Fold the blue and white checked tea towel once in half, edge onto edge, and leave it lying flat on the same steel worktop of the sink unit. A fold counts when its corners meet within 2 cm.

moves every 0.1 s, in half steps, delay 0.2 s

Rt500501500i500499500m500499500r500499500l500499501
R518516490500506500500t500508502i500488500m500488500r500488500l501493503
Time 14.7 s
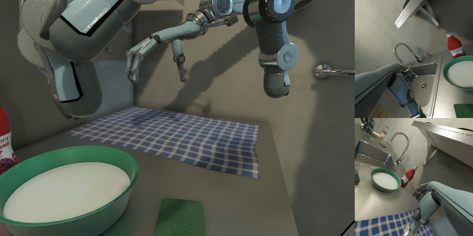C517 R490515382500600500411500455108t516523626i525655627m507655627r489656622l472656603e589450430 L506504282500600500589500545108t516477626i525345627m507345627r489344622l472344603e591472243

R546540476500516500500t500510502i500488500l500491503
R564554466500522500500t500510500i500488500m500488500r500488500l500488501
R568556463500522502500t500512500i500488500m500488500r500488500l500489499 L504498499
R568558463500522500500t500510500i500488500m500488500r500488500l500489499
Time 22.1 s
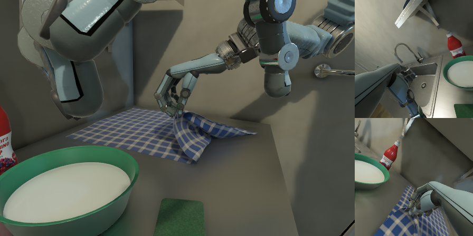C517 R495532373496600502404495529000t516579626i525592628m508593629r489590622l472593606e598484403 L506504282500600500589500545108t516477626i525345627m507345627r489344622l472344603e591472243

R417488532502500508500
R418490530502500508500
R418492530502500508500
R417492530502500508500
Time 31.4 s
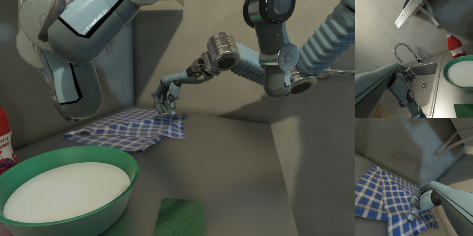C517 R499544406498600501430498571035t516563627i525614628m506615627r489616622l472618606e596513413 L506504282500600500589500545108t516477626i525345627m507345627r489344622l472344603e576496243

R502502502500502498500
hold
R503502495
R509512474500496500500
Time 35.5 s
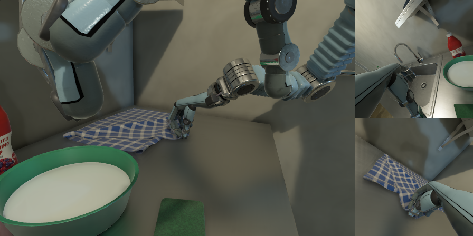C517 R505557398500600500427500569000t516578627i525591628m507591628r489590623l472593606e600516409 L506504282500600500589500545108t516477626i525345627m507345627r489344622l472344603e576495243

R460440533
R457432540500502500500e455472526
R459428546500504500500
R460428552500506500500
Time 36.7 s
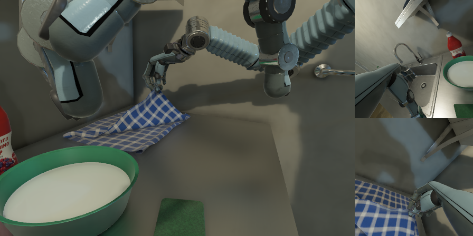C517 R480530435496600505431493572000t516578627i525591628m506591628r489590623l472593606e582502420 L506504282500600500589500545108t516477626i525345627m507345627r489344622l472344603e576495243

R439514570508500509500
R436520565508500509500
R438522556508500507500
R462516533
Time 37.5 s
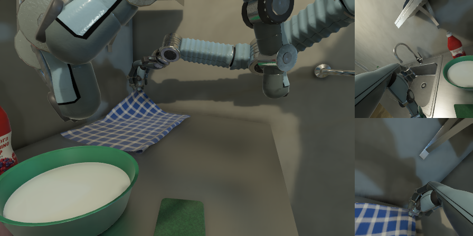C517 R460535458489599512432483572000t516578627i525591628m506591628r489590623l472593606e567499417 L506504282500600500589500545108t516477626i525345627m507345627r489344622l472344603e576496243

hold
hold
R493522516503500503500
R486546532506500507500
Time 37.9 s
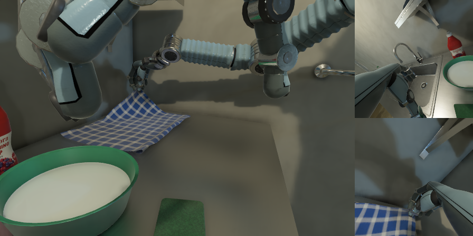C517 R460535458489599513432483572000t516578627i525591628m506591628r489590623l472593606e567499417 L506504282500600500589500545108t516477626i525345627m507345627r489344622l472344603e576496243

R485556536508500509500
R487554534508500509500
R490550529
R491544523503500503500
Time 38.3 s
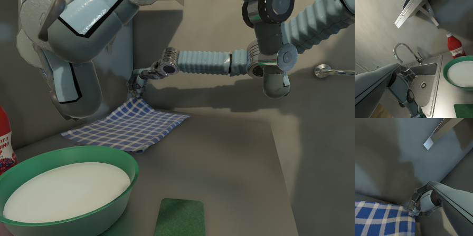C517 R456546466483597517433476571000t516578627i525591628m506591628r489590623l472593606e563502412 L506504282500600500589500545108t516477626i525345627m507345627r489344622l472344603e576496243

R493534516502500502500
R496526511
R499514506
hold
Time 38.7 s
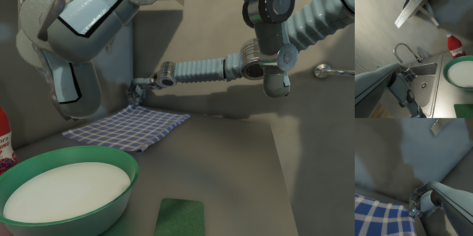C517 R455553469482597518433475570000t516578627i525591628m506591628r489590623l472593606e558502409 L506504282500600500589500545108t516477626i525345627m507345627r489344622l472344603e576496243

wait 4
R502498500
hold
hold
hold
R500498500t501505498i500498499m500500499r500504501l500503501
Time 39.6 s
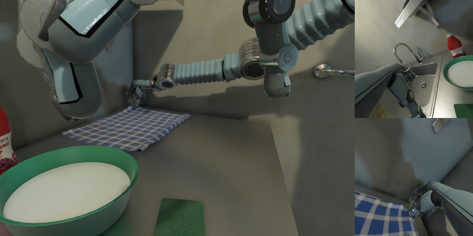C517 R455554470482597519434474570000t516578627i525591628m506591628r489590623l472593606e557502408 L506504282500600500589500545108t516477626i525345627m507345627r489344622l472344603e576496243

R498496500t500490502i502515502m501514502r500517502l500513502
R496494501t500476502i501532501m501530501r500533502l499528503
R496494501t500469501i500532501m500535500r500536499l500530500
Ri499521499l501520498
R498496498t500489500i499512498m499513498r500511497l501514496
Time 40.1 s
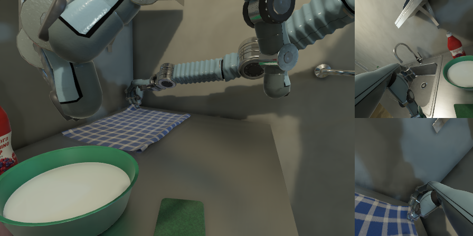C517 R454554470482597519434474570045t516558629i526620629m507619629r489621625l471620610e556501408 L506504282500600500589500545108t516477626i525345627m507345627r489344622l472344603e576496243

R496494501t500495500r500504499l501510498
R496492501t501500498
R498482500
R500464500i500502500
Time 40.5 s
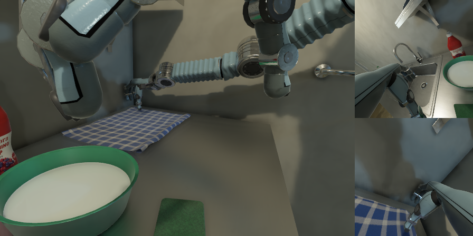C517 R453553470482597519434474570070t516545629i525630628m506632627r489633622l473635606e555500408 L506504282500600500589500545108t516477626i525345627m507345627r489344622l472344603e576496243

R502446498500498498500i500503500
R507436492497496497500e529476539
R524440470492492493500i500502499
R545452445490490490500
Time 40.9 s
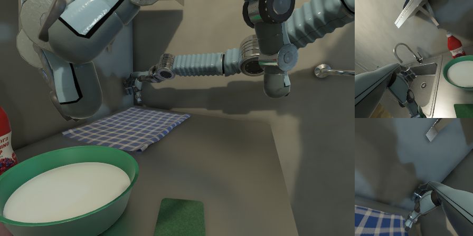C517 R454543470483597518433476570070t516546628i525632628m506632627r489633623l473636606e559498413 L506504282500600500589500545108t516477626i525345627m507345627r489344622l472344603e576495243

R552462429489488488500i500499500
R549468424489488488500
R546472420492488490500
R544472419492488491500
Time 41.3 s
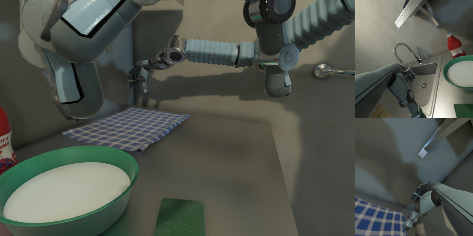C517 R463534458488599511427484566070t516546628i525632627m506632627r489633622l473636606e571496420 L506504282500600500589500545108t516477626i525345627m507345627r489344622l472344603e576495243

R543472417492488491500e532488518
R543476415494488491500e526488515
R541478415494490491500e521492510
R541480415494490491500
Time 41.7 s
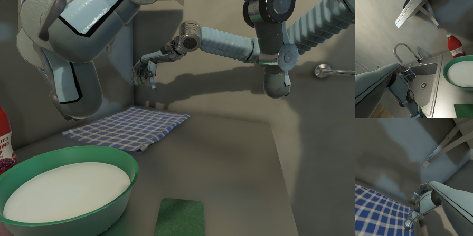C517 R472528440493600505421491560070t516546628i525632627m506632627r489633622l473636606e580495424 L506504282500600500589500545108t516477626i525345627m507345627r489344622l472344603e576495243

R541484413494488491500
R540490418494490491500
R526494449494494493500
hold
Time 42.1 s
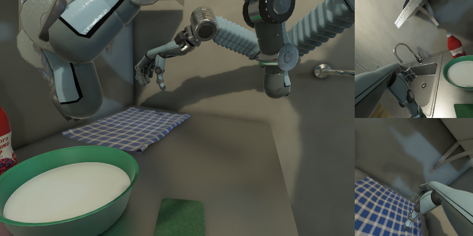C517 R482524419499600501416498554070t516546628i525632627m506632627r489633622l473636606e585495425 L506504282500600500589500545108t516477626i525345627m507345627r489344622l472344603e576495243

hold
hold
hold
hold
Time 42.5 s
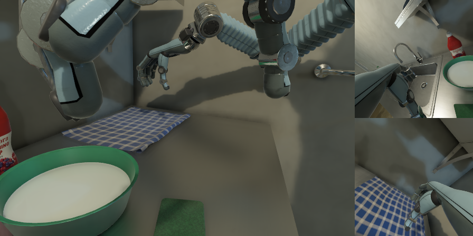C517 R483524417500600500415500553070t516546628i525632627m506632627r489633622l473636606e585495425 L506504282500600500589500545108t516477626i525345627m507345627r489344622l472344603e576495243

hold
hold
hold
hold
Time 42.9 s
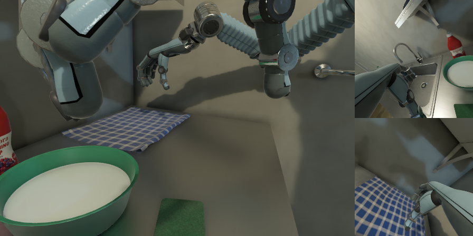C517 R483524417500600500415500553070t516546628i525632627m506632627r489633622l473636606e585495425 L506504282500600500589500545108t516477626i525345627m507345627r489344622l472344603e576495243

hold
hold
hold
hold
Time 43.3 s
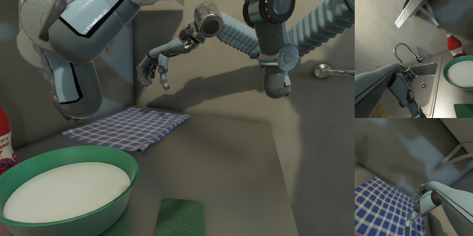C517 R483524417500600500415500553070t516546628i525632627m506632627r489633622l473636606e585495425 L506504282500600500589500545108t516477626i525345627m507345627r489344622l472344603e576495243

done
